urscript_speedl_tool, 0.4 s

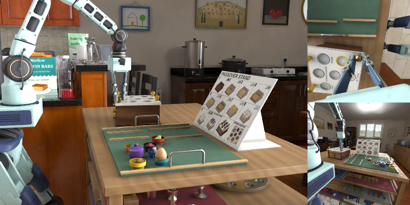R -161 228 1466, -1 100 0, -85 0 -52, 24. Base. Camera 376, 0 17 98, 100 -1 0

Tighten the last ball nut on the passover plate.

speedl(in_tool([-0.001, 0.000, 0.001, 0.00, 0.01, 1.45]), a=5)
rq_move(255)
set_base([0.000, 0.000, 0.000])
